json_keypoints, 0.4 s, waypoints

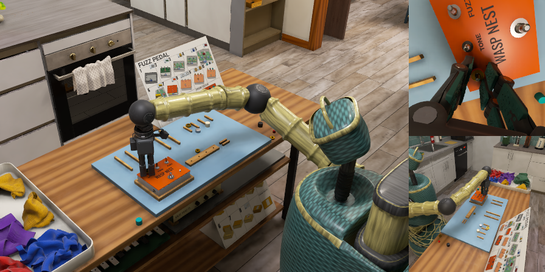R 637 294 82, 0 0 -100, -84 55 0, 22. Base. Camera -418 999 1080, 60 -56 -57, -68 -73 0
{"arm": {"points": [636.7, 294.0, 202.4, 654.1, 283.0, 82.4, 619.2, 305.7, 82.5]}, "base": [0.0, 0.0, 0.000]}

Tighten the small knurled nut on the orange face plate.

{"arm": {"points": [636.1, 294.7, 202.2, 648.2, 286.1, 82.3, 625.1, 303.0, 82.1]}, "base": [0.0, 0.1, 0.000]}
